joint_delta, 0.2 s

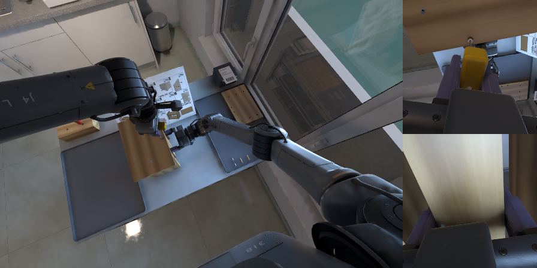R joints 40 10 -74 35 -34 61 12, 478 59 196, 0 100 0, 100 0 0, 74. L joints 118 8 -126 101 -54 21 -111, 460 34 419, 0 0 -100, 92 -39 0, 26. Torso joints 658. Base. Camera 209 -22 964, 30 -13 -94, -40 -92 0

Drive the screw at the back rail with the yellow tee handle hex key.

R501498497498500502501490 L469517541490450482743474 B500500500
